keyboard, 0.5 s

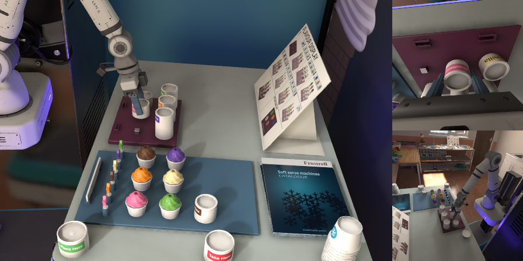R -134 790 1249, 26 97 0, 3 -1 100, 55. Camera 853, 3 57 82, 100 -6 0

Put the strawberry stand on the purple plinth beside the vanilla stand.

> f12 x10
